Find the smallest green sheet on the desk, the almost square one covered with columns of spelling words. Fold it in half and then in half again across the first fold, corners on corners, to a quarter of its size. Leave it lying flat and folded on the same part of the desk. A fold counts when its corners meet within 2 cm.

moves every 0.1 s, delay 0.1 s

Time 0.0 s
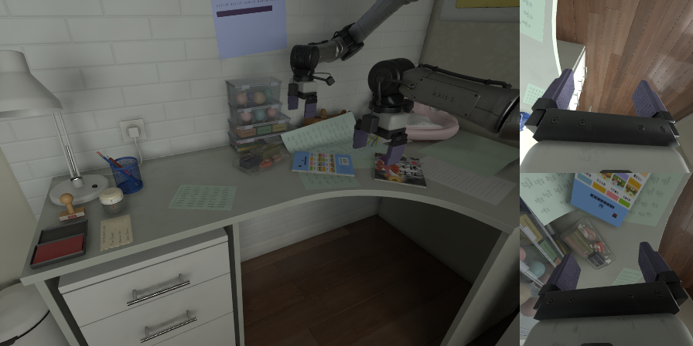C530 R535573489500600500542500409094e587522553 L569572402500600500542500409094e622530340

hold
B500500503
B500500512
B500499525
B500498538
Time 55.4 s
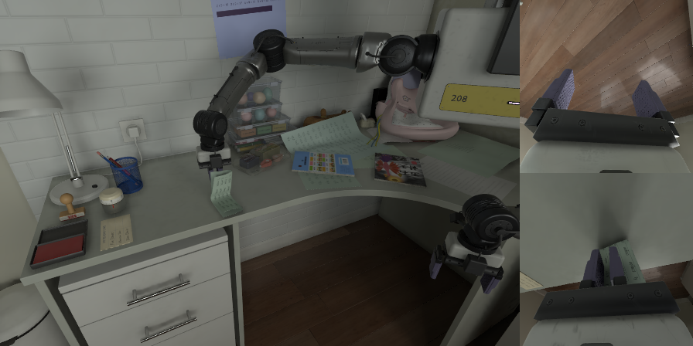C530 R464611436500600500595500530013e508523492 L613632358500600500591500459094e694590346

R505507486
R504508487
R504510489
R504511490
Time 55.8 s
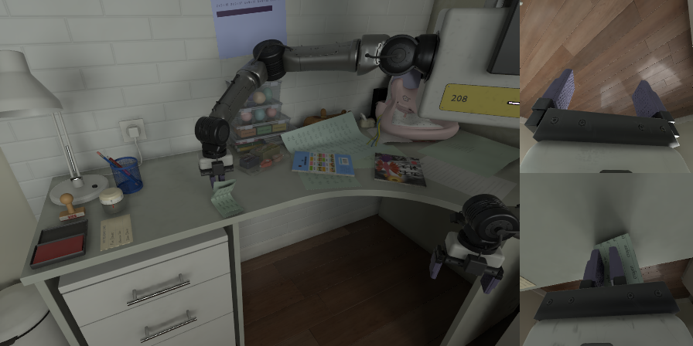C530 R466614430500600500595500530013e508529490 L613632358500600500591500459094e694590346

R503512491
R503513492
R502512494
R502512496
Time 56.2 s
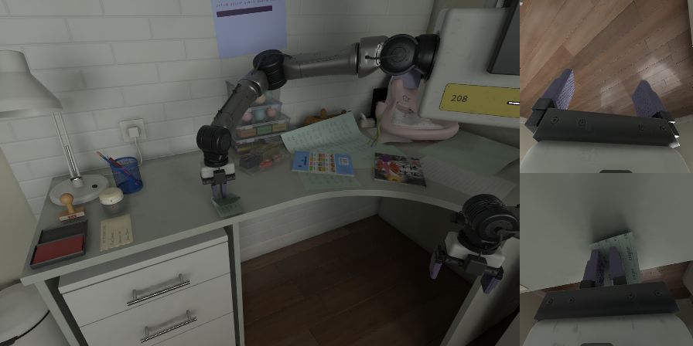C530 R468619426500600500595500530013e508537489 L613632358500600500591500459094e694590346

R501511498
R500510499
R500508499500499499500
R501507499
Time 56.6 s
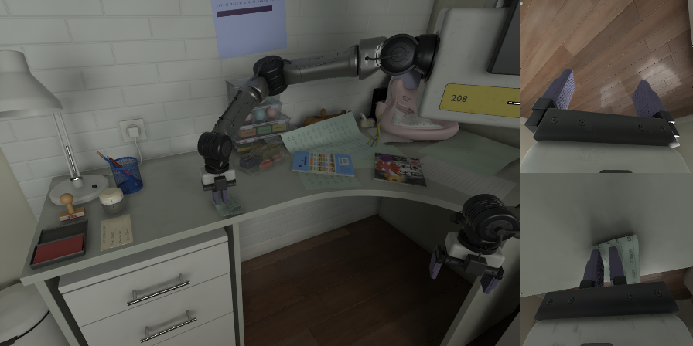C530 R468623426500600500595500530013e509541487 L613632358500600500591500459094e694590346

R501505499501500499500
hold
R501502500
hold
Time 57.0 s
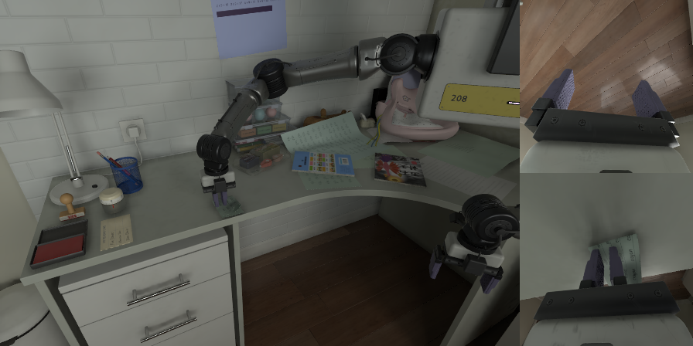C530 R468624425502600501595498531013e509543486 L613632358500600500591500459094e694590346

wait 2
R498502502
R494502506500501500500
R488502512
R483502517500502500500
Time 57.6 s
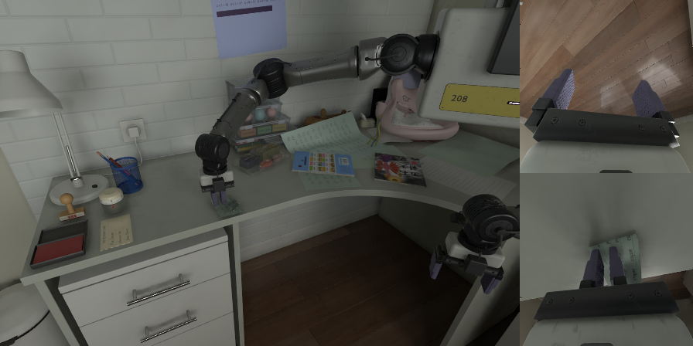C530 R466624427502600500595498530013e509543486 L613632358500600500591500459094e694590346

R480502519500503500500
R479502520500503500500
R481502518500502500500
R483502516500502500500
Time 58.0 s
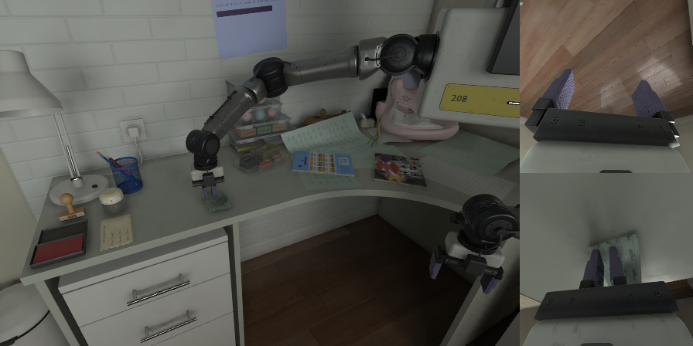C530 R458624434502600500596498527013e509542487 L613632358500600500591500459094e694590346

R487502512
R492502509
R496497505500500501500
R499492504500501502500
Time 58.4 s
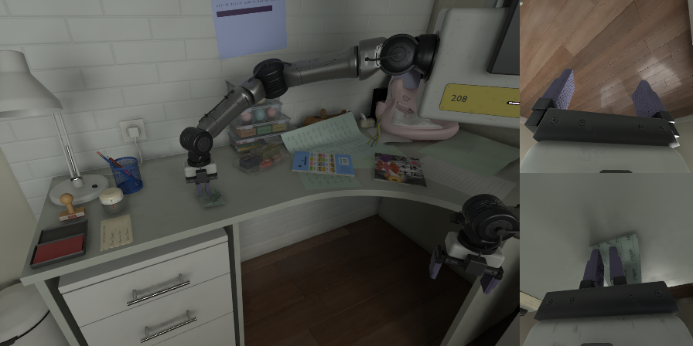C530 R453624438502600500597498525013e509543487 L613632358500600500591500459094e694590346

R499487504
R497485506500500501500
R496485508
R496486510
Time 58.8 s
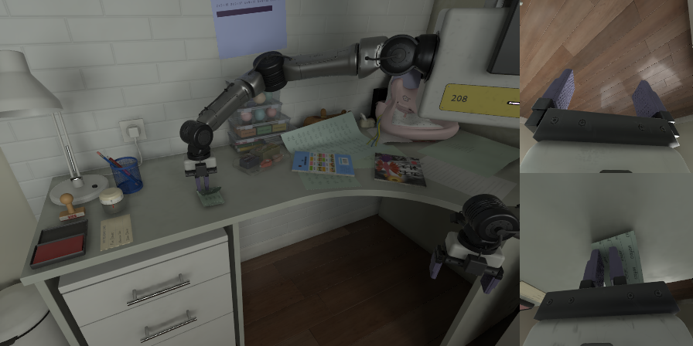C530 R452619441500600500597500525013e508538489 L613632358500600500591500459094e694590346

R495488512
R494491514
R494494515
R494496515
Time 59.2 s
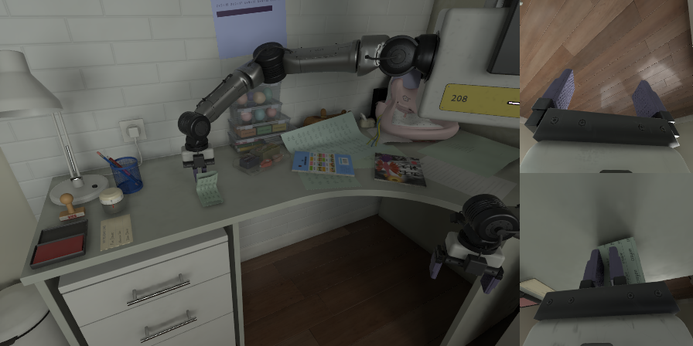C530 R450614446500600500597500525013e508531490 L613632358500600500591500459094e694590346

R495495512500497500500
R496495509500495500500
R498496506500496500500
hold
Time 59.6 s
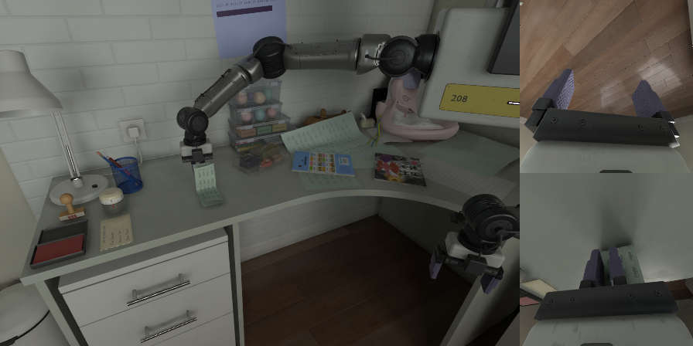C530 R448612450500600500596500529013e508528491 L613632358500600500591500459094e694590346

hold
hold
R502496501500497500523
R505492503500494500500
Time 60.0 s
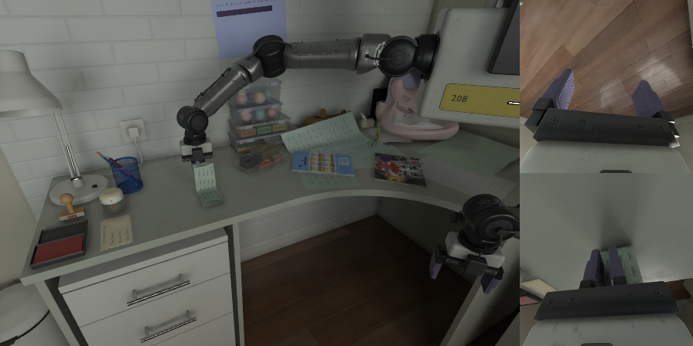C530 R449612451500600500595500530013e508527491 L613632358500600500591500459094e694590346

R507489503500495500500
R508490503
R506493501500499500500
hold
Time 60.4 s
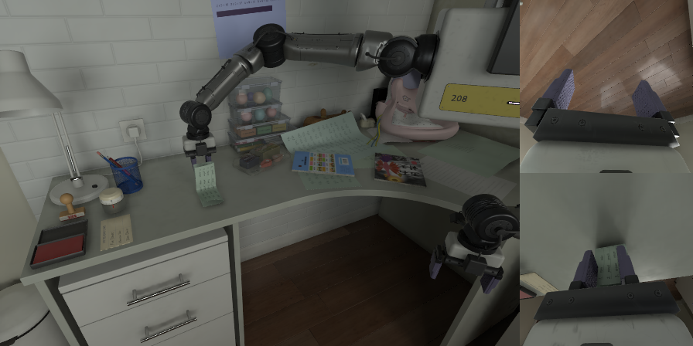C530 R451608452500600500594500535036e508519492 L613632358500600500591500459094e694590346

R500500500
hold
hold
hold
R501501498
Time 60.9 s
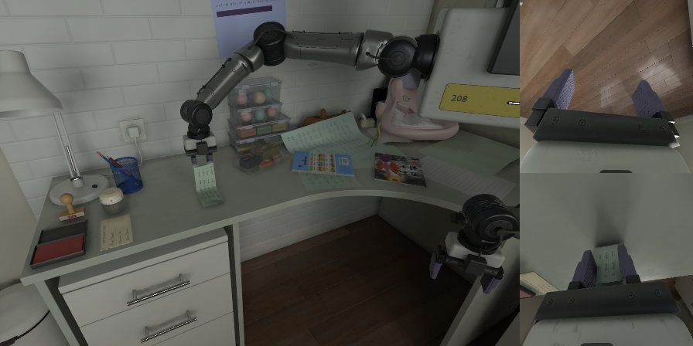C530 R452607452500600500593500536036e508518492 L613632358500600500591500459094e694590346

R502502496
R504503491
R505504488
R506506486
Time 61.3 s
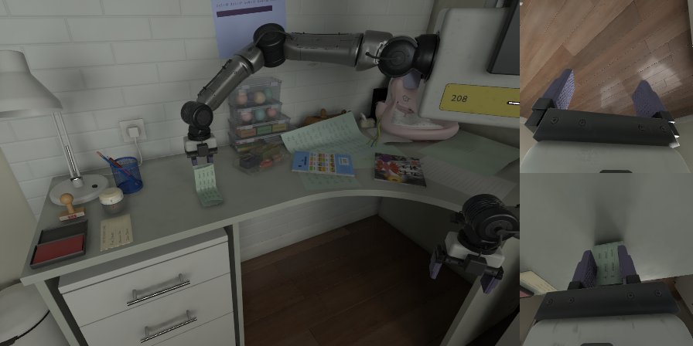C530 R453608449500600500593500536036e508519492 L613632358500600500591500459094e694590346

R506506486
R505508487
R504509488
R504510490
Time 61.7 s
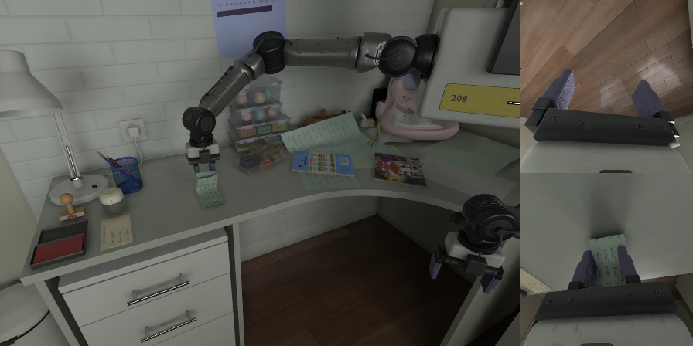C530 R455611444500600500593500536036e508524491 L613632358500600500591500459094e694590346

R504511490
R504511491500500499500
R504511492501500497500
R503511493502500494500
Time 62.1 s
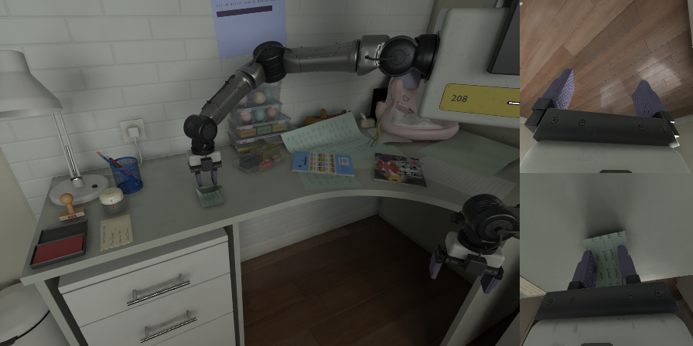C530 R456616440501600500593499536036e508531491 L613632358500600500591500459094e694590346

R502511494503500492500
R502509495504500492500e500524486
R502509496503499493500
R501508497502499494500
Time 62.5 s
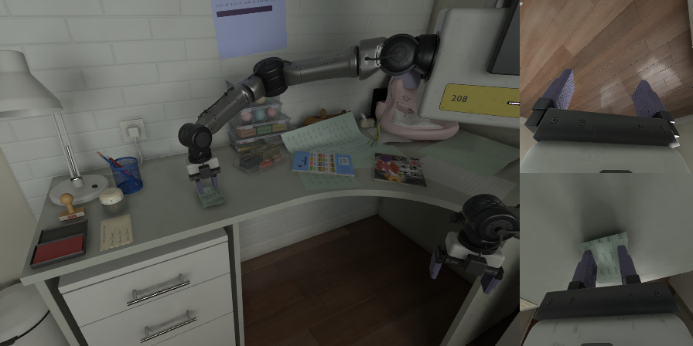C530 R457620437512599504593487535036e508542486 L613632358500600500591500459094e694590346

R501508499502500495500
R500506500502500497500
R500505500
hold
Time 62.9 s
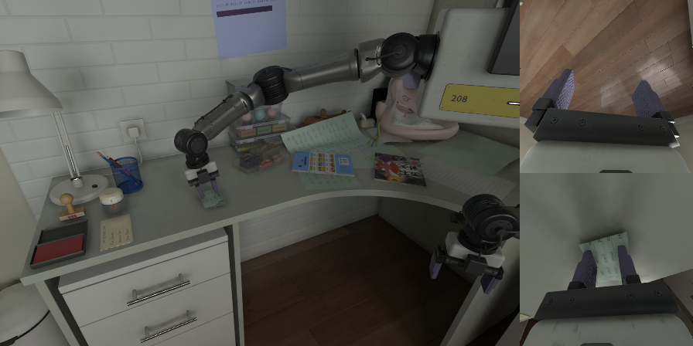C530 R458623437518598507591481536036e509547482 L613632358500600500591500459094e694590346

R500502500
hold
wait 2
R503500501500501498528
R506499502501501497500
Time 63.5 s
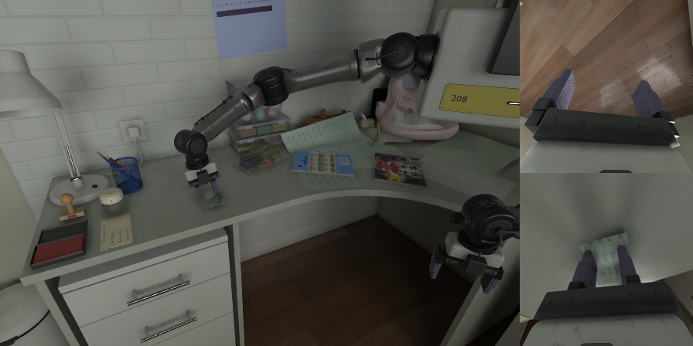C530 R457623437518598507591481536036e509548482 L613632358500600500591500459094e694590346

R508499503501500497500
R508499503
R505500502500500501500
R503502502499500504500
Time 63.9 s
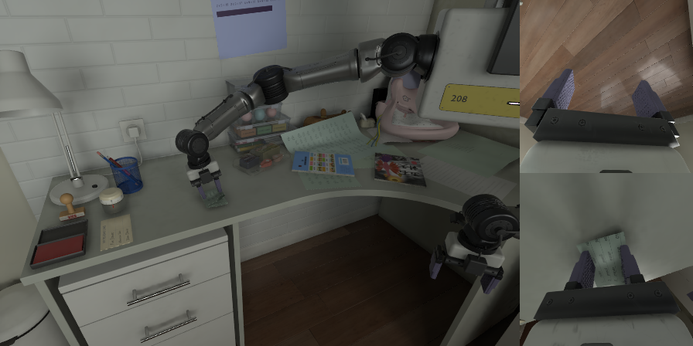C530 R460622438521597508591478535047e509547483 L613632358500600500591500459094e694590346

R501503501497500507500
R501505500496500509500
R502506500496500510500
R502506500496500510500
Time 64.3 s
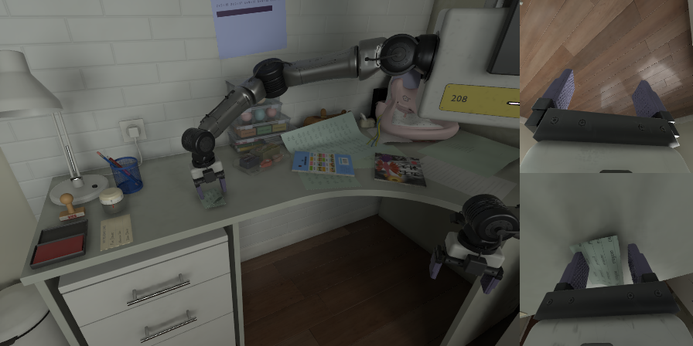C530 R461623438512599504593488536063e509542487 L613632358500600500591500459094e694590346

R501506501496500509500
R501507501496500507500
R501505500498500504500
R501504500
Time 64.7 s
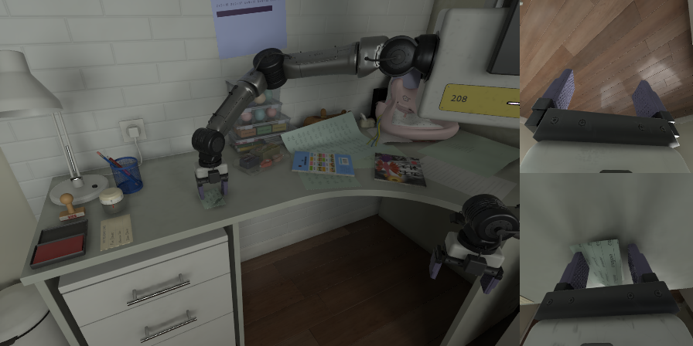C530 R461625438498600499593502536063e509535490 L613632358500600500591500459094e694590346

hold
hold
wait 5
R499505500500500500491
R497505499499500501500
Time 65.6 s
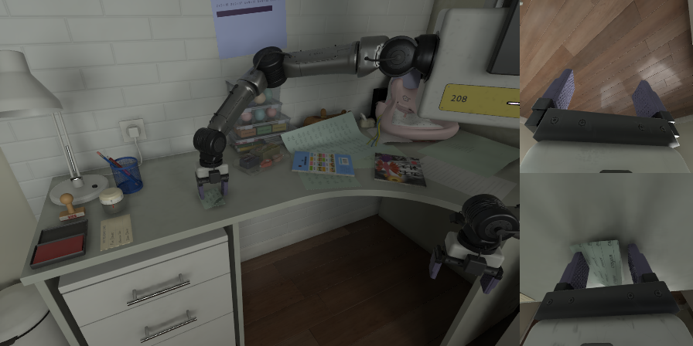C530 R461625438497600499593503536064e509535490 L613632358500600500591500459094e694590346

R495505498
R492505497
R491505496499500502491
R492505496
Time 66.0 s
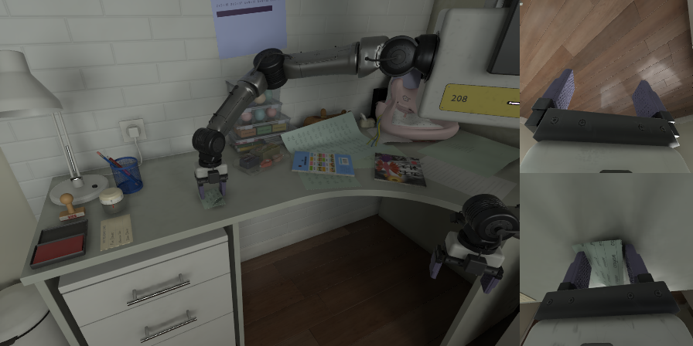C530 R460625438497600499593503535056e509537490 L613633358500600500591500459094e694590346

R496505498499500502491
hold
R499505499499499501491
hold
